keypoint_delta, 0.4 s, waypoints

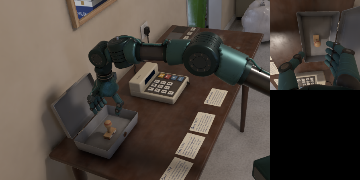R -202 773 1025, -8 100 4, -88 -9 47, 63, tips 0 -42 145, 35 39 147, 12 40 147, -12 40 147, -35 39 147. Camera 923, -7 56 82, 99 12 0

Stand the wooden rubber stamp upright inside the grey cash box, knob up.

R533457482504500498496500502t500499500i500500500m500501500r500500500l500500500
